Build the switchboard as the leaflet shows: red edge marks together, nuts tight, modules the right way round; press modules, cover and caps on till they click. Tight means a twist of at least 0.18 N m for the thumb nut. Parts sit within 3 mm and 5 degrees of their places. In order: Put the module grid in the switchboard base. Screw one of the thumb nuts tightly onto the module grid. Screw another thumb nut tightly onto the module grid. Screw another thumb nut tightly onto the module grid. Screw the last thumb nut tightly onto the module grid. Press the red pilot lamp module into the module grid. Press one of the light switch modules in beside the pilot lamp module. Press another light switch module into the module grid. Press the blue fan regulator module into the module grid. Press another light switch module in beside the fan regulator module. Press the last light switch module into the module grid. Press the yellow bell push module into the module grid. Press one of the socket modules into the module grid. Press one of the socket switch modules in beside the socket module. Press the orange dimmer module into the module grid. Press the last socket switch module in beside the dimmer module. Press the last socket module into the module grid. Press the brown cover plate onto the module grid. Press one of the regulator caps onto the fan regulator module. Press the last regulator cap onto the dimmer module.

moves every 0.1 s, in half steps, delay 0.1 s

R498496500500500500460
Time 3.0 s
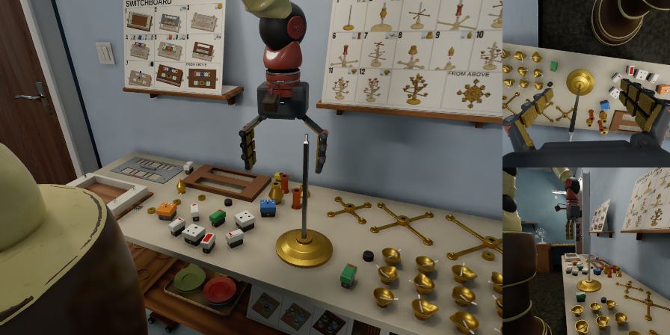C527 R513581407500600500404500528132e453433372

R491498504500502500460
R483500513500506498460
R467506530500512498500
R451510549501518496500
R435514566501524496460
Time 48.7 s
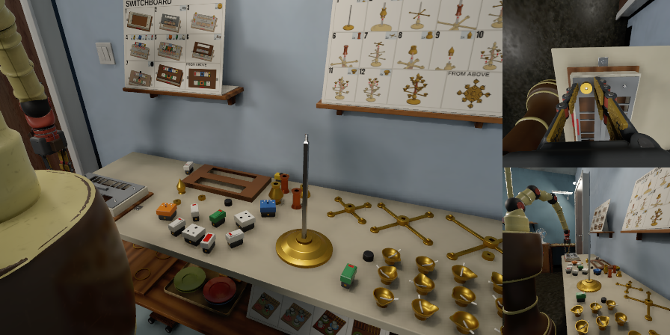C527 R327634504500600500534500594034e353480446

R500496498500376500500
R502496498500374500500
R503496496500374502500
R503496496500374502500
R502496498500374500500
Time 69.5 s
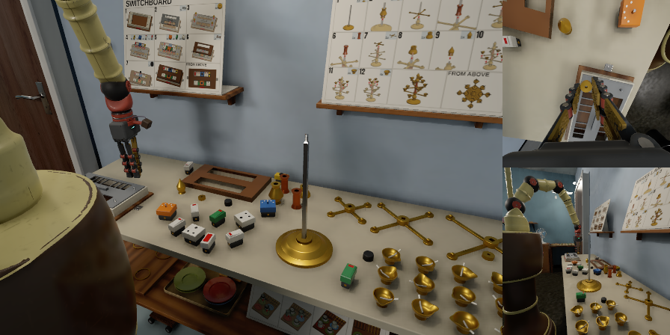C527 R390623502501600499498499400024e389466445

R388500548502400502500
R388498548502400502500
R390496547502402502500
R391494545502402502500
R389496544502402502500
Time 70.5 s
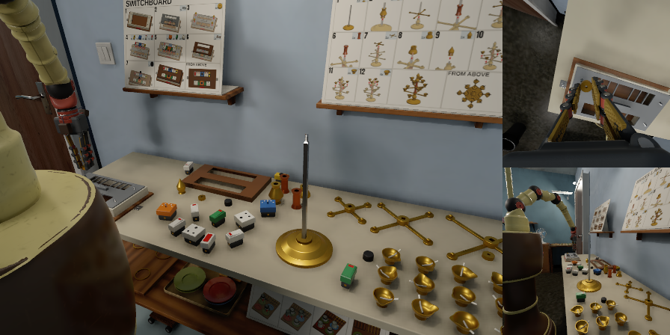C527 R339625523501600499600499493024e362481451

R498514500
hold
R503500496
hold
hold
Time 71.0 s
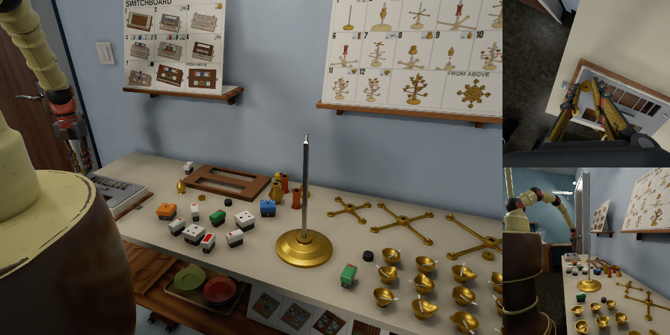C527 R337629523500600500600500499024e361485453

R500498498
R501500496
R501504494
R501506494
R501506496
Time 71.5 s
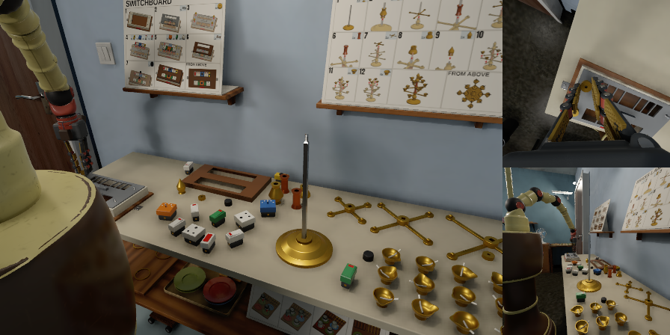C527 R337630523500600500600500499024e361486453

R498506498502498500500
R500504498
hold
R498498498
hold
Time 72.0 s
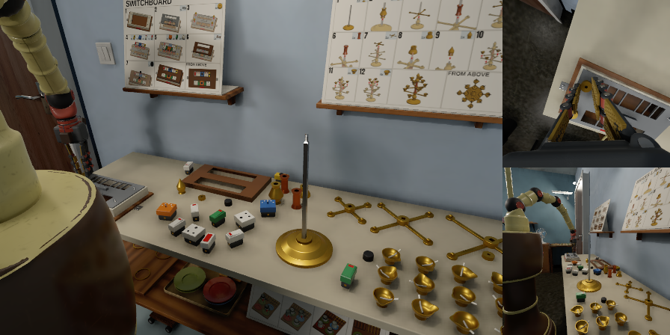C527 R337632523500600500600500500024e361487453

hold
R498500498
R500502498500510500500
R498502498500550500500
R498502498500594502500
R498502500502620502500
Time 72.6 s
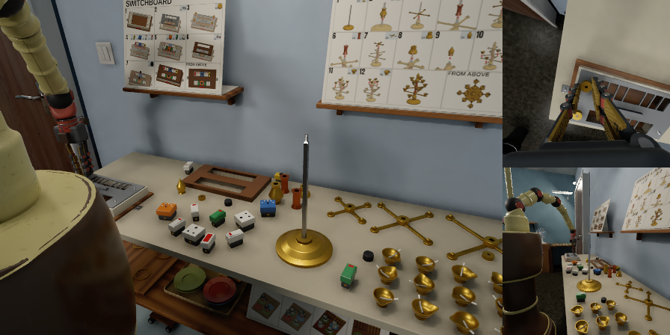C527 R337633523500600500594500467024e361488453

R498502500502626500500
R498502500500628500500
R498502500500628502500
R498504500502626502500
R500504498502626500500
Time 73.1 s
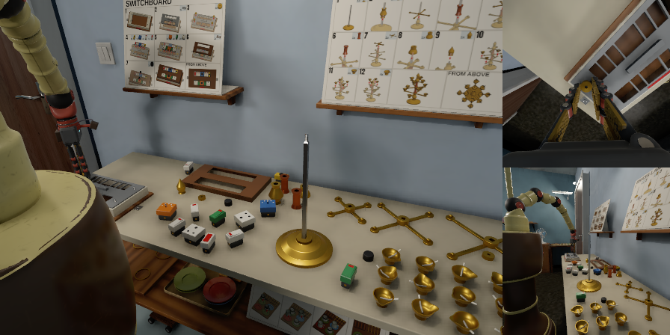C527 R337633523500600500523500403024e361488453

R500502498500626500500
R500502498500628502500
R500502498502628502500
R502502498502626502500
R502502498500626500500
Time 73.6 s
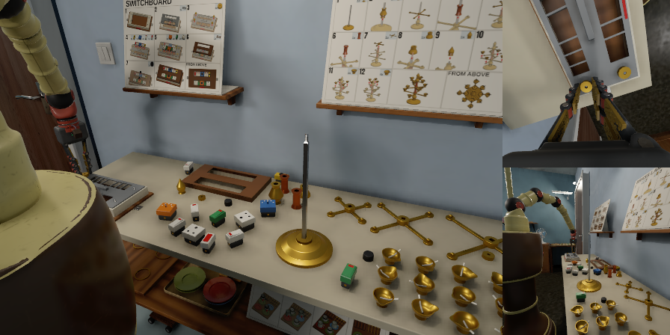C527 R337633524500600500416500446024e361488453

R503502496500628500500
R503502496502628500500
R503502496502626502500
R503502496502626502500
R503502496502628500500
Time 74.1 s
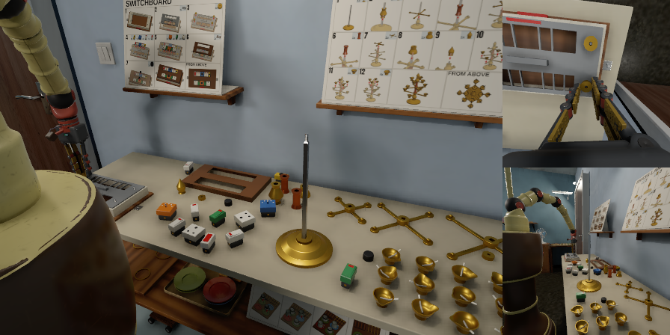C527 R337633523500600500414500551024e361488453

R501502496500628500500
R501502494500626500500
R501502494502626500500
R501502496502628500500
R501502496502628500500
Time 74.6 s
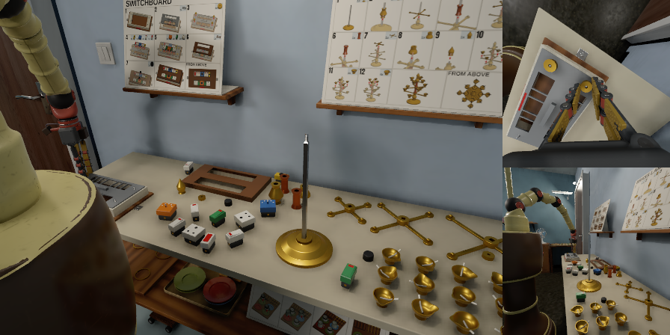C527 R337633523500600500509500600024e361488453

R499502496500618500500
R501502496500576500500
R501502496500532500500
hold
hold
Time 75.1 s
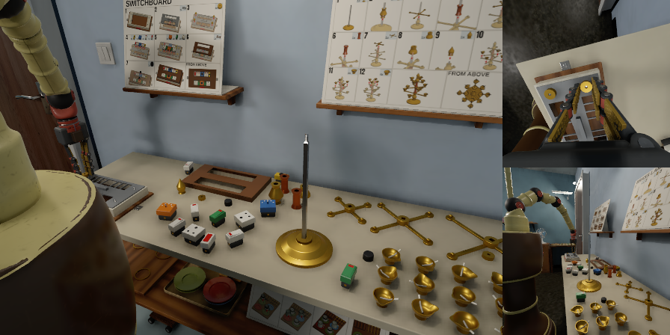C527 R337633523500600500561500579024e361488453

R501502496502500500514
R501502496502500500510
hold
hold
hold
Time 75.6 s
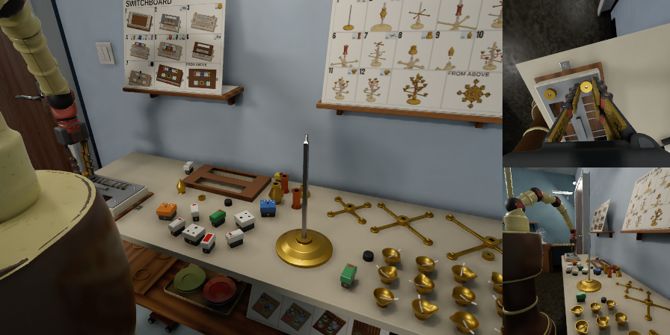C527 R337633523500600500561500579028e361488453

hold
R503494496500492502500
R503494496500452502500
R500494498500408500500
R500496498500382500500
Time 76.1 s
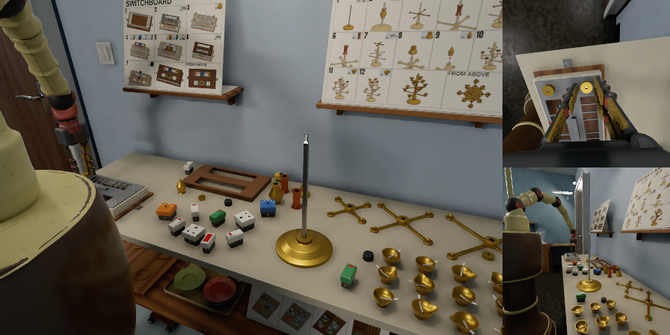C527 R337633523500600500532500595034e361488453

R500496498500376500500
R502496498500374500500
R500494498500374500500
R500494498500374500500
R500496498500374500500
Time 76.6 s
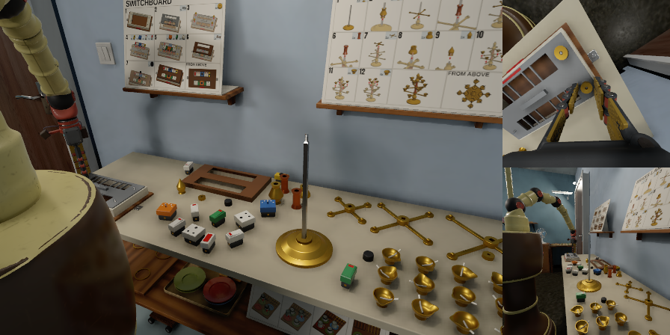C527 R337633523500600500429500571034e361488453

R500496498500374500500
R501496496500374500500
R501496496500374500500
R501496496500374500500
R500496498500374500500
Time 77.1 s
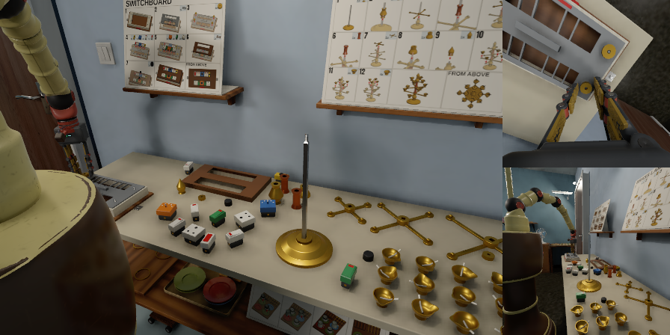C527 R337633523500600500406500467034e361488453

R502496498500374500500
R502496498500374500500
R502496498500374500500
R500496498500374500500
R500496498500374500500
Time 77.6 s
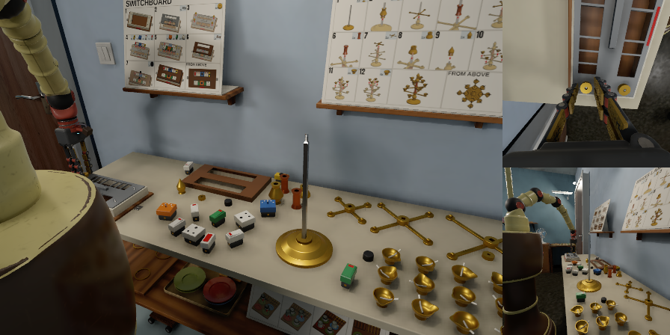C527 R337633523501600500478500403034e361488453

R500496498500374500500
R500494498500374502500
R500494498500374502500
R502496498500374500500
R503496496502376500500
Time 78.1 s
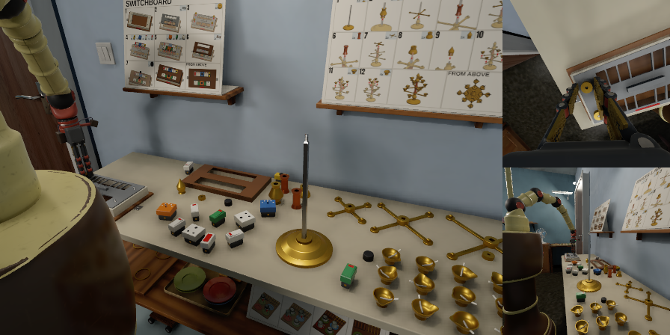C527 R337633524500600500578500438034e361488453

R501496496502386500481
R501496496500426500500
R501496496500470500500
hold
hold
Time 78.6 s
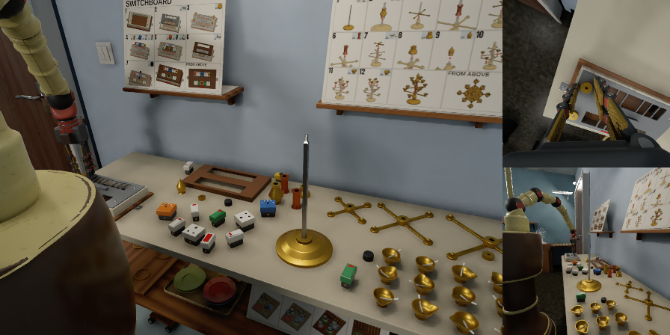C527 R337633523500600500600500499031e361488453

hold
hold
hold
R500496498500508500500
R500494498500548500500
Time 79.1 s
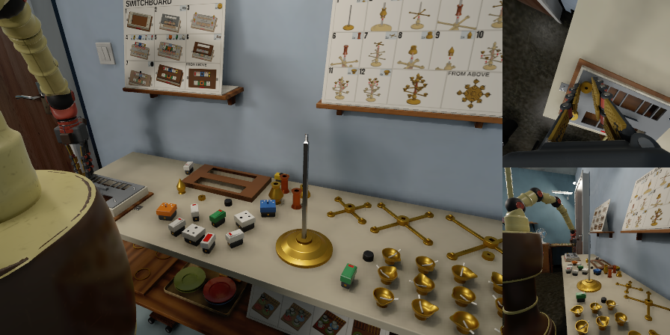C527 R337633523500600500600500497024e361488453

R500494498500592500500
R500494498500618500500
R501494496500626500500
R501494496500626500500
R501494496500626500500
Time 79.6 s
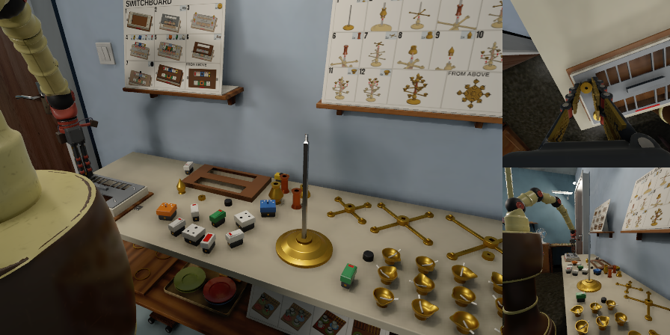C527 R337633523500600500563500422024e361488453

R501494496500626500500
R501494496500626500500
R501494496500626500500
R501494496500626500500
R501494496500626500500
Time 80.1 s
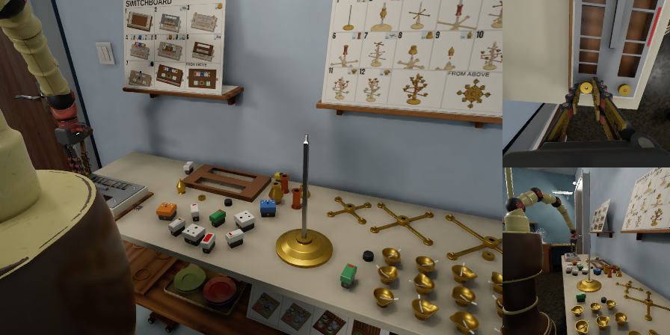C527 R337633523501600500457500410024e361488453

R501494496500626500500
R501494496502626500500
R501494496502626500500
R500494498500626500500
R500496498500626502500
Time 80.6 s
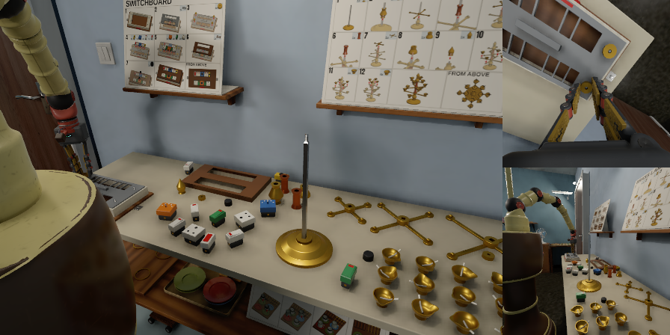C527 R337633523500600500400500499024e361488453

R500496498500626502500
R501496496502626500500
R500496498502626500500
R500496498500626500500
R500496498500626502500
